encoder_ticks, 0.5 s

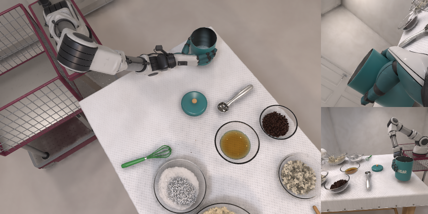R joints 96 55 44 127 133 58 -110, 719 -506 964, 94 34 -3, 34 -94 1, 96, tips 17 -7 124, 21 111 121, 3 107 125, -13 109 121. Camera 275 -1033 1975, 13 35 -93, 85 -52 -7
3143,2676,2547,3487,3556,2711,802,96,17,-7,124,21,111,121,3,107,125,-13,109,121

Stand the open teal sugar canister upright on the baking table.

3131,2698,2531,3483,3552,2724,789,87,17,-8,124,20,111,121,2,107,125,-14,109,121
